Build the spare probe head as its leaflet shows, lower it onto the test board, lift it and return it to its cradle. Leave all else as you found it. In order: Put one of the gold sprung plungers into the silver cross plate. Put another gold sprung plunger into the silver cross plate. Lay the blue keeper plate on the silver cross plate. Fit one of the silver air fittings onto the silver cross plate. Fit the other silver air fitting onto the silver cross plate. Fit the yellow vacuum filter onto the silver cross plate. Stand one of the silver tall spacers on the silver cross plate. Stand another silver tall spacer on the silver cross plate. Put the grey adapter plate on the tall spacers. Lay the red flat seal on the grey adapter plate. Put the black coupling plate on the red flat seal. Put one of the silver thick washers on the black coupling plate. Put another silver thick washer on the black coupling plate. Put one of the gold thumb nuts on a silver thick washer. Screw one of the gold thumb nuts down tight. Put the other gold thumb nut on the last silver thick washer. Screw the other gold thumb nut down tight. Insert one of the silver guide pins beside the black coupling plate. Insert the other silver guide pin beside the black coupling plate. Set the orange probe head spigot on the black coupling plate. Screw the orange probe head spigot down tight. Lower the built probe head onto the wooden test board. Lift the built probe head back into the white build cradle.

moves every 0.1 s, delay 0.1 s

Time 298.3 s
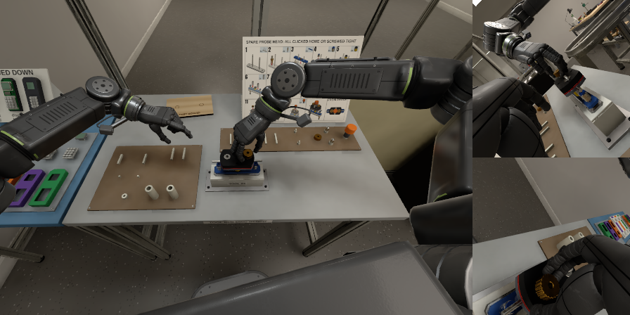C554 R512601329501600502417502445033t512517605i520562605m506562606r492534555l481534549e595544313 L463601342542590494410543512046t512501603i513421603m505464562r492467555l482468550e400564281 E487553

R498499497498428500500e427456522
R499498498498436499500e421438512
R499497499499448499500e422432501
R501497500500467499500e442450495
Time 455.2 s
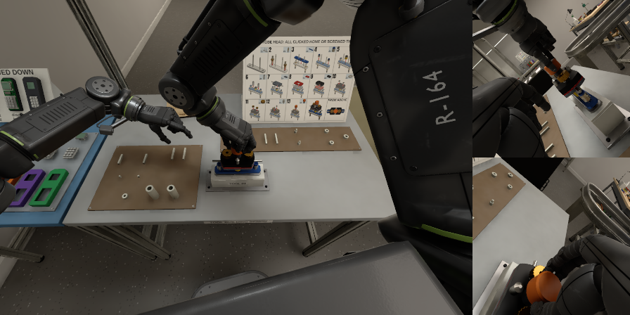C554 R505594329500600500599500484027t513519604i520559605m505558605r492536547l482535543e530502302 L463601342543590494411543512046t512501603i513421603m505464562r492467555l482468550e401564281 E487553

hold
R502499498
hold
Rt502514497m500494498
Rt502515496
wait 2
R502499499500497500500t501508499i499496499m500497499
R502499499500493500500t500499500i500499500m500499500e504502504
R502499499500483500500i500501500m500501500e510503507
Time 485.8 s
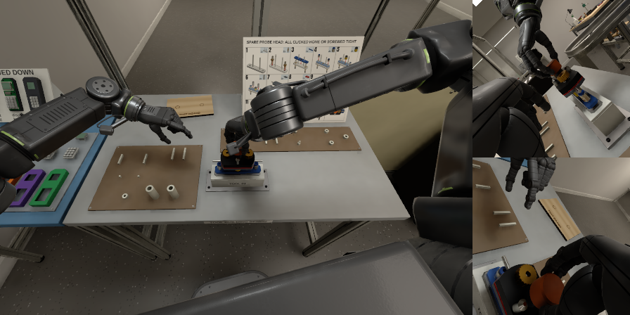C554 R504595329500600500449500586027t504520603i521558605m506561605r492535549l482532545e589528313 L463601343543590494411543512046t512501603i513421603m505464562r492467555l482468550e401565281 E487553

Rt500498500i500502500m500501500
R501500499t500498500i500502500m500502500
Rt501495500i500505500m500505500r500500501l500500501
Rt505490501i499509500m500509500r500499502l500500503
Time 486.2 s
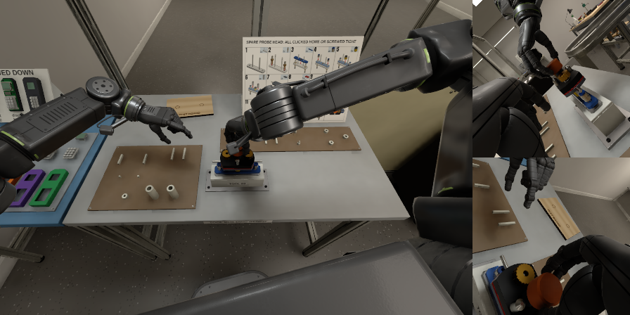C554 R505595329500600500450500587032t504518603i521561605m506563605r492535549l483532545e589528313 L463601343543590494410543512046t512501603i513421603m505464562r492467555l482468550e400565281 E487553

Rt507492501m499506500r500498503l500500502
Rt506495501r500498503
Rt504498500r500500502l500500501
Rr500500502
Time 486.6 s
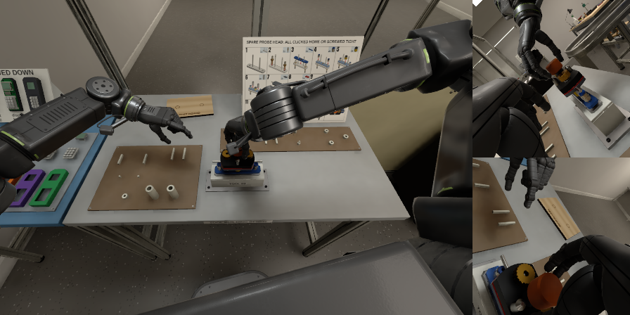C554 R505595329500600499450500587048t511509604i520569605m505570605r492533553l482532548e589528313 L463601343543590494411543512046t512501603i513421603m505464562r492467555l482468550e400565281 E487553

Rt502500500l500500501
Rr500500502
Rl500501501
hold
Rr500501501
Rl500500501
hold
Lt500501500m500500501
Lt500503501i501497501m499499509
Lt501506501i504494501m499490527
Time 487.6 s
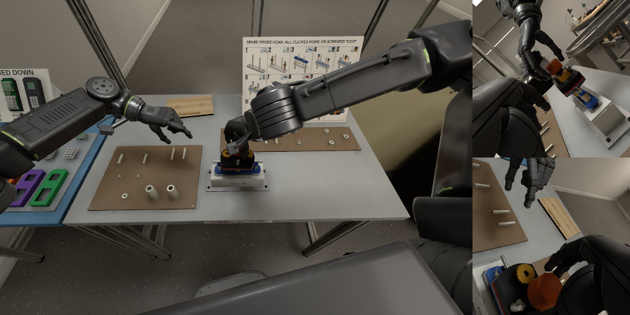C554 R505595329500600499450500587048t513509604i520569605m505570605r492534556l482532550e589528313 L463601343543590494411543512046t512501603i513420603m505464563r492467555l482468550e400565281 E487553

Lt501508501i505494502m499466540
Li505496501m500455534
Lt500504500i504496500m501460517
Lm501474503
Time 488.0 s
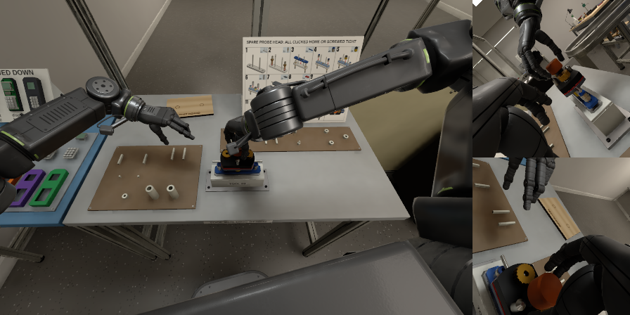C554 R505595329500600499450500587048t513509604i520569605m505570605r492534556l482532550e589528313 L463601343543590494411543512076t513509604i518413605m505429605r492467555l482468550e400565281 E487553

Lm501487499
hold
R500497499
R500494499
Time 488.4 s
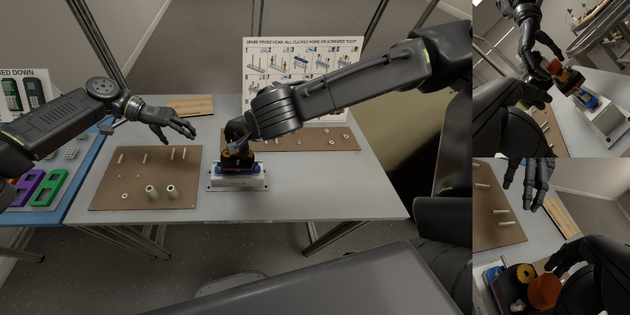C554 R505595329500600499450500587048t513509604i520569605m505570605r492534556l482532550e589528313 L463601343543590494411543512081t513510603i520411604m506411605r492467555l482468550e400565281 E487553

R500488499
R500482499
R503479502501498500500
R507480508502495501500
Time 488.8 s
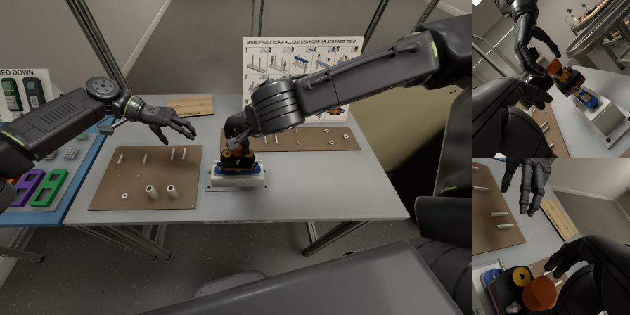C554 R505591329500600500450500587048t513509604i520569605m505570605r492534556l482532550e590526312 L463602343543590494411543512081t513510603i520411604m506410605r492467555l482468550e400565281 E487553

R514485513504490502500
R522489517506485504500
R530492515508481506500e547519470
R537495511508479507500
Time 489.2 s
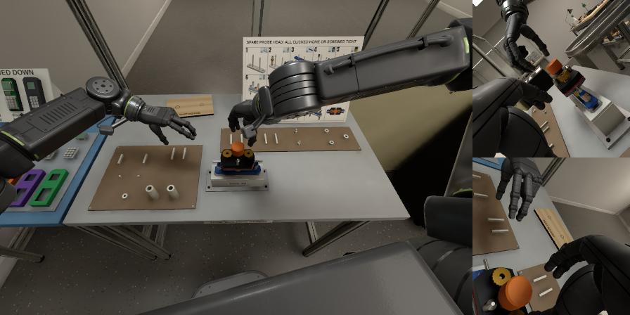C554 R509586333497600504440495580048t513509604i520569605m505570605r492534556l482532550e597527308 L463602343543590494411543512081t513510603i520411604m506410605r492467555l482468550e401565281 E487553

R542498503508478508500
R544501496508478508500
R544504489507478509500
R542506483507478509500
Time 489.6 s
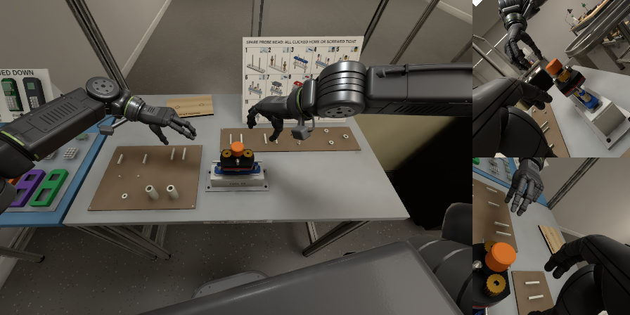C554 R523586334485598511422482560048t513509604i520569605m505570605r492534556l482532550e618540289 L463602343543590494411543512081t513510603i520411604m506410605r492467555l482468550e400565281 E487553

R540508479506478510500
R538509475505478510500
R535509472504478510500
R532509469504478510500
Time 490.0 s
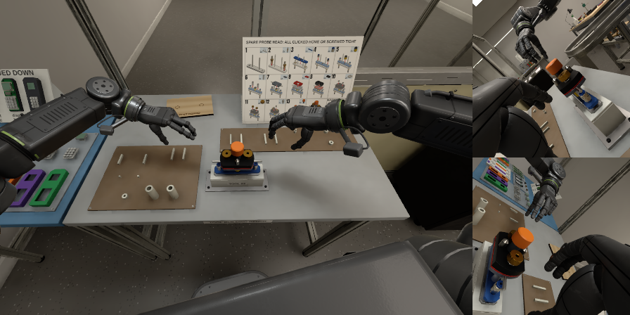C554 R534588328473596512414470541048t513509604i520569605m505570605r492534556l482532550e626551274 L463602343543590494410543512081t513510603i520411604m506410605r492467555l482468550e400565281 E487553

R528508467503479510500
R524508467502482509500
R520507468501487506500
R516506469500492503500
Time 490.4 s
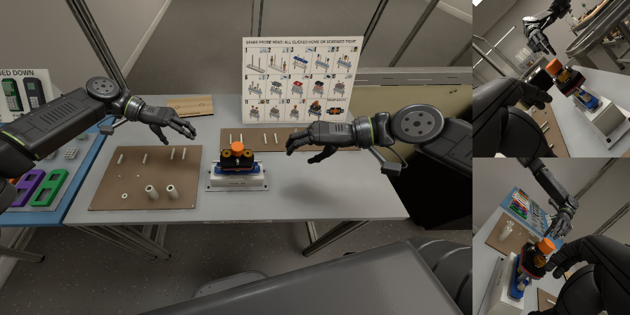C554 R543591319461591509411460521048t513509604i520569605m505570605r492534556l482532550e630562258 L462602343543590494410543512081t513510603i520411604m506410605r492467555l482468550e400565281 E487553

R513504471
R510504473
R507503476
R505502480
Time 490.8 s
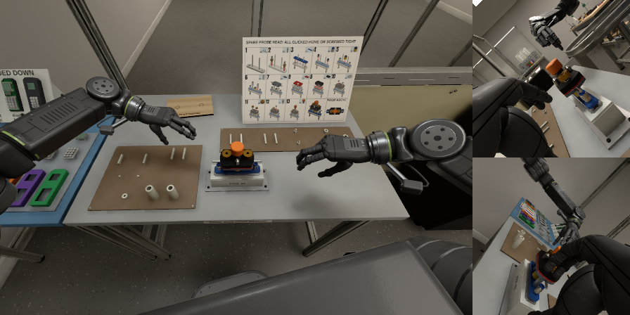C554 R548593310458591508411458516048t513509604i520569605m505570605r492534556l482532550e629567246 L462602343543590494410543512081t513510603i520411604m506410605r492467555l482468550e400565282 E487553

R504501483
R503501487
R502501491
R500500494
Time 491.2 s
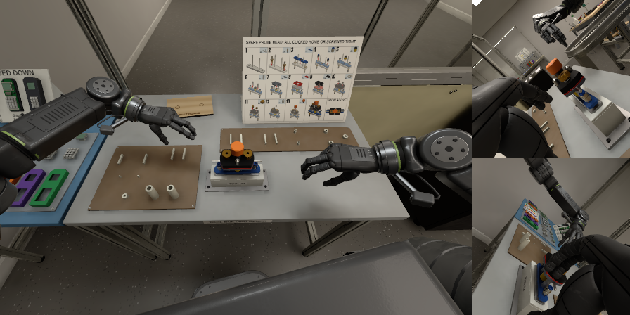C554 R549593305459591507411458516048t513509604i520569605m505570605r492534556l482532550e628569239 L462602343542590494410543512081t513510603i520411604m506410605r492467555l482468550e400565282 E487553

hold
hold
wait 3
L502498497500496501500t500492501i500506501m500504500
L504496494501492503500t500487501i500512501m500510500
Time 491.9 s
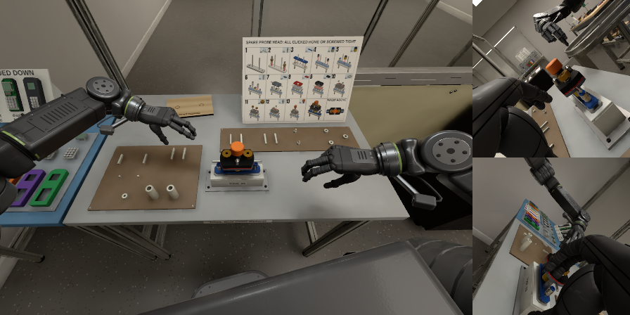C554 R549593304459591507411458516048t513509604i520569605m505570605r492534556l482532550e628570238 L463602343542590494410543512081t513510603i520411604m506410605r492467555l482468550e400565282 E487553

L508494490501486505500t500485501i500514501m500513500
L511492486500482507500t500488500i500512500m500513500
L516489483500479507500t500495500i500505500m500511500
L520487480499478507500t500496500i500504500m500505500
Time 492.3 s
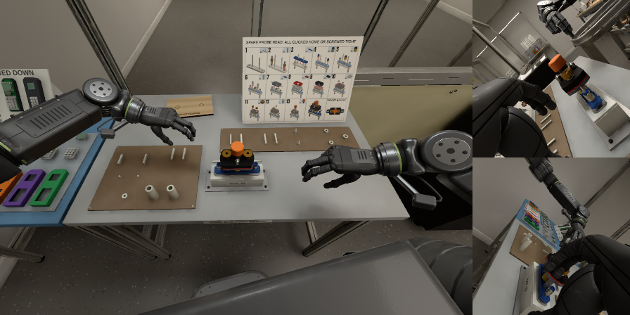C554 R549593304459591507411458516048t513509604i520569605m505570605r492534556l482532550e628570238 L465600340537593501407537498056t513494605i520427605m506425605r492467555l482468550e394561276 E487553

L524485476499477507500t500496500i500501500m500501500e483469483
Re499504502 L528484473499477507500t500490500i500504500m500501500e489460488
L532482469498477506500t500499500i500502500m500502500e496447493
L536480467498477506500t500495500i500503500m500504500e505437499
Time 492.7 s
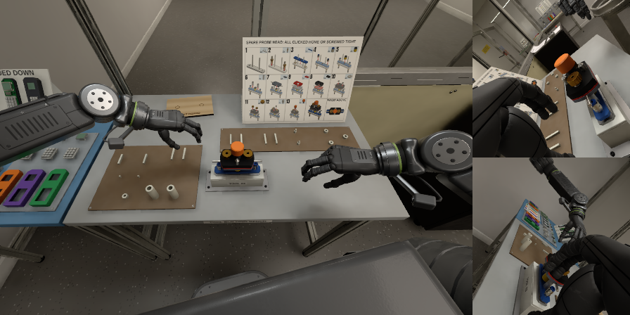C554 R549593304459591507411458516048t513509604i520569605m505570605r492534556l482532550e628570238 L472597335529596507407529477049t513490605i520429605m506428605r492467555l482468550e390554272 E487553

L537480465497478506500t500504500i500501500m500501500e519422504
L538481463496479506500i499500500e526428507
L538483462495479506500i500499500
L538485463495478505500
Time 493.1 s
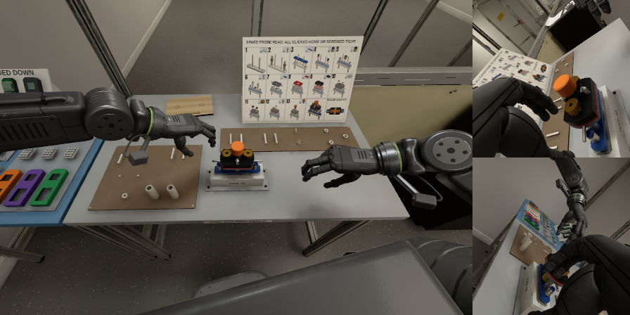C554 R549593304459591507411458516048t513509604i520569605m505570605r492534556l482532550e628570238 L483591325519598511414522454046t513489605i520431605m505430605r492467555l482468550e394531273 E487553

L536486467496476505500
L534488471496475504500
L530491474495476504500
L527493476495476504500
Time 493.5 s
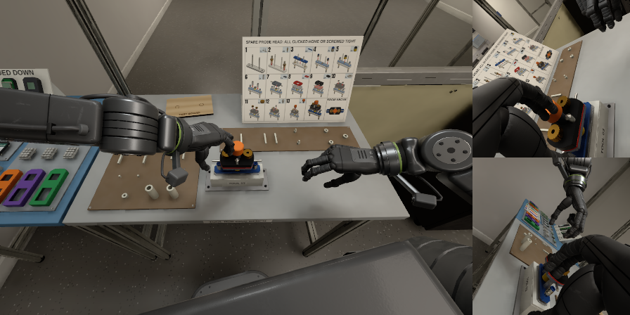C554 R549593304459591507411458516048t513509604i520569605m505570605r492534556l482532550e627570238 L494586313510599509427513433048t513491605i520430605m506430605r492467555l482468550e403523278 E487553

L523496479494477504500
L519497482494477504500e543481517
L514498486495480503500
L509499490496484503500
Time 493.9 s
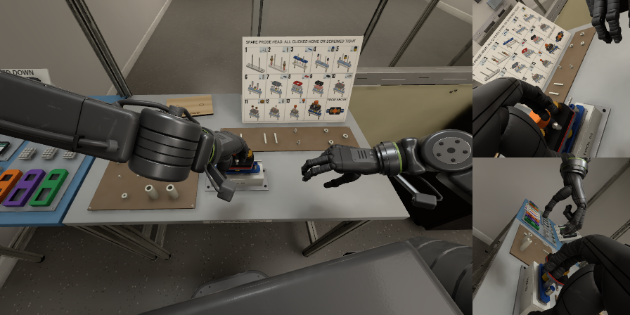C554 R549593304459591507411458516048t513509604i520569605m505570605r492534556l482532550e627570238 L502585307503600504447505415048t513491605i520430605m506430605r492467555l482468550e416518285 E487553

L505499493497490502500
L502500496
hold
hold
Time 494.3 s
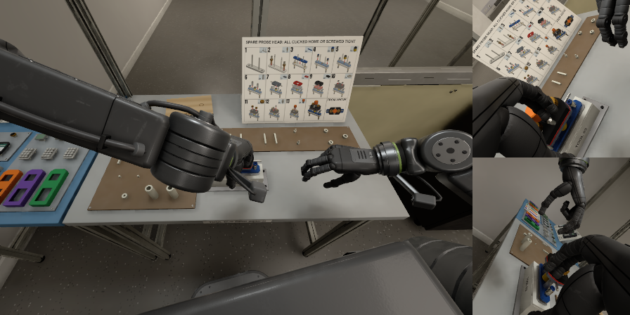C554 R549593304459591507411458516048t513509604i520569605m505570605r492534556l482532550e627570238 L505585304500600500460500408048t513491605i520430605m506430605r492467555l482468550e423515288 E487553

hold
B503499500
B513497500
B528495500
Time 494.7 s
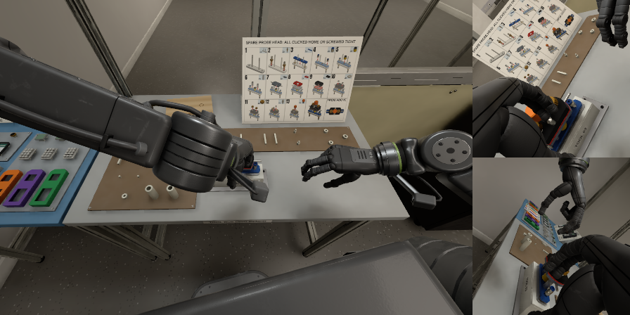C553 R549593305459591507411458516048t513509604i520569605m505570605r492534556l482532550e627571238 L505585304500600500460500408048t513491605i520430605m506430605r492467555l482468550e424515288 E487553

B541492500
B547491501
B546491501
B538493500
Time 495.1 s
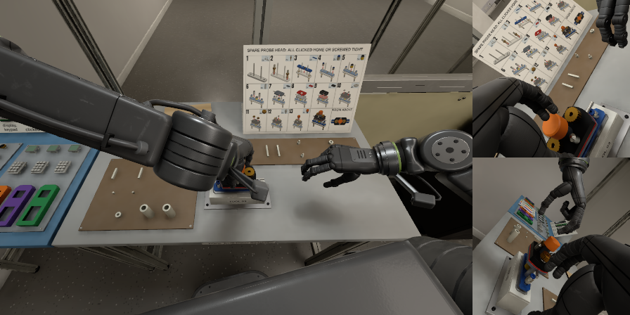C554 R549593304459591507411458516048t513509604i520569605m505570605r492534556l482532550e628570235 L505585304500600500460500408048t513491605i520430605m506430605r492467555l482468550e424515285 E487553

B523495500
hold
hold
hold
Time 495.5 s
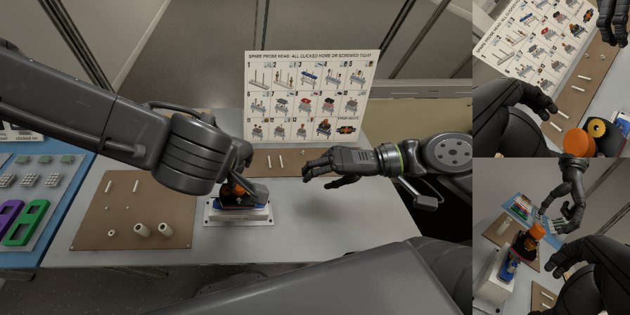C554 R549593303459591507411458516048t513509604i520569605m505570605r492534556l482532550e627571236 L505585303500600500460500408048t513491605i520430605m506430605r492467555l482468550e424515286 E487553

hold
hold
hold
hold
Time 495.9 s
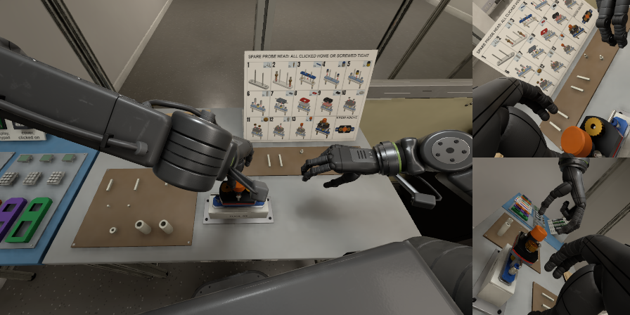C554 R549593304459591507411458516048t513509604i520569605m505570605r492534556l482532550e627570238 L505585304500600500460500408048t513491605i520430605m506430605r492467555l482468550e424515287 E487553

hold
hold
hold
hold
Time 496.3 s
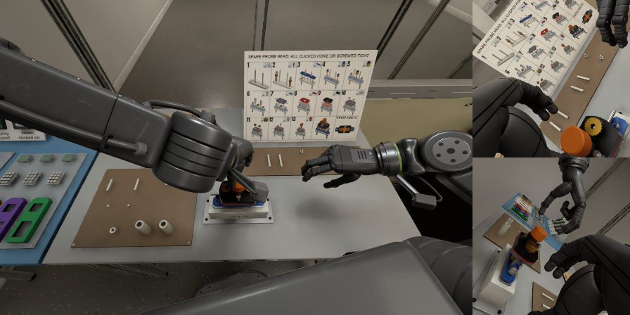C553 R549593304459591507411458516048t513509604i520569605m505570605r492534556l482532550e627571238 L505585304500600500460500408048t513491605i520430605m506430605r492467555l482468550e424515288 E487553

hold
hold
L499502497
L499505497
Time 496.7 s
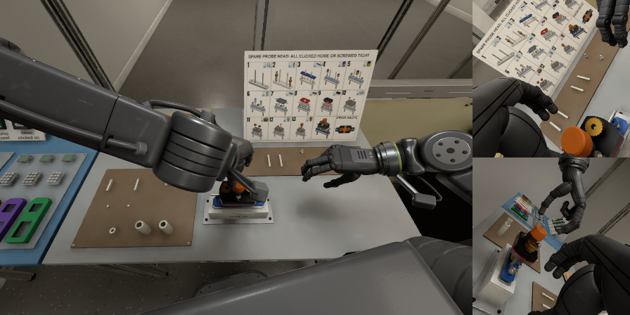C554 R549593304459591507411458516048t513509604i520569605m505570605r492534556l482532550e627570238 L505585304500600500460500408048t513491605i520430605m506430605r492467555l482468550e424515288 E487553

L499510497500501500500
L499514498
L499521498
L500526498
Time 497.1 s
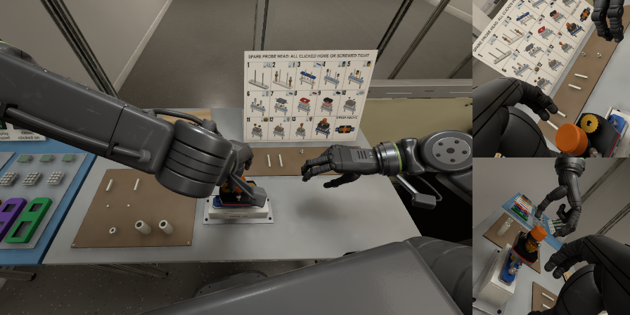C554 R549593304459591507411458516048t513509604i520569605m505570605r492534556l482532550e627570238 L505589304500600500459500409048t513491605i520430605m506430605r492467555l482468550e424518289 E487553

L500526498
L499521499
L499512499
hold
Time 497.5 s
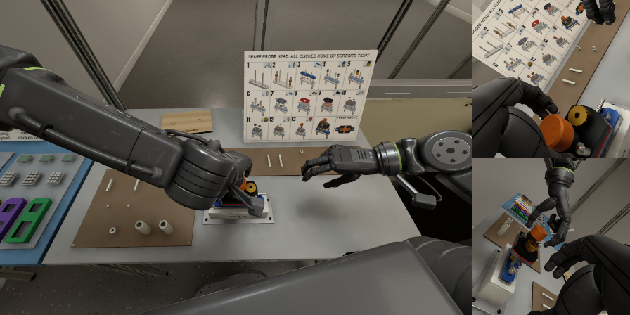C554 R549593304459591507411458516048t513509604i520569605m505570605r492534556l482532550e627570238 L505596304500600500459500409048t513491605i520430605m506430605r492467555l482468550e425523292 E487553

hold
hold
Lt500497500i500503500m500503500
L499500499t500491500i500508500m500508500
Lt500488500i500512500m500512500
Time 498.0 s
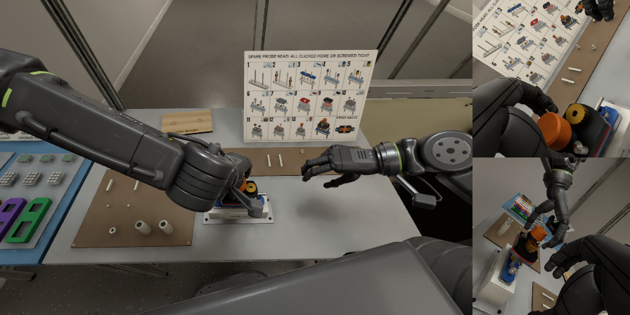C554 R549593304459591507411458516048t513509604i520569605m505570605r492534556l482532550e627570238 L505597304500600500459500409046t513490605i520432605m505431605r492467555l482468550e426523293 E487553

Lt500488500i500512500m500512500
Lt500498500i500501500m500502500
Lt500493498i499502499m500500499
Lt501483495i499506498m499505497r500500498l500499498
Lt502475492i498512497m499510496l501500498
